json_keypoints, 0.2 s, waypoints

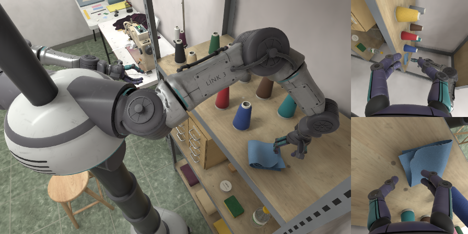R 176 -505 61, 0 14 -99, 0 99 14, 35, tips 0 -24 96, 8 23 97, -8 23 97. L 303 -4 153, 28 -91 -31, 10 -30 95, 25, tips 0 19 96, 8 -18 97, -8 -18 97. Camera -204 -333 613, 59 25 -77, 30 -95 -8
{"right": {"points": [175.7, -522.2, 179.7, 176.2, -532.2, 56.9, 176.2, -477.6, 64.9], "thumb": [0.0, -23.5, 96.1], "index": [7.6, 22.9, 96.9], "middle": [-7.6, 22.9, 96.6]}, "left": {"points": [269.2, 104.5, 190.0, 305.2, -11.1, 174.1, 300.7, 2.4, 130.9], "thumb": [0.0, 18.8, 96.0], "index": [7.6, -17.8, 96.9], "middle": [-7.6, -18.2, 97.0]}}

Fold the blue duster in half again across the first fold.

{"right": {"points": [173.5, -505.7, 178.0, 173.3, -516.0, 53.1, 174.6, -445.8, 67.9], "thumb": [0.0, -33.7, 96.1], "index": [7.6, 32.6, 96.9], "middle": [-7.6, 32.6, 96.6]}, "left": {"points": [269.2, 104.8, 189.9, 305.2, -10.8, 174.3, 300.7, 2.7, 130.8], "index": [7.6, -18.2, 97.0], "middle": [-7.6, -18.1, 97.0]}}
